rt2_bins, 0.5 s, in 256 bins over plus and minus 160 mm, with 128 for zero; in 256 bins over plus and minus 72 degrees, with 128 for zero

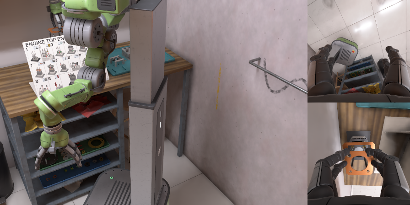R 573 -493 1047, -5 -6 -100, -76 65 0, 37, tips 18 -29 145, 18 24 145, -18 41 147, -18 -40 147. L 96 468 924, 0 0 -100, 93 37 0, 126, tips 18 74 147, 18 -74 147, -18 -74 147, -18 74 147. Base. Camera -445 1278 1782, 20 -82 -54, -97 -25 2

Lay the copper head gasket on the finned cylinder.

0 130 129 121 128 129 129 181 128 128 128 128 128 128 128 128 128 128 128 128 128 128 128 128 128 128 0 128 128 128 128 128 128 128 128 128 128 128 128 128 128 128
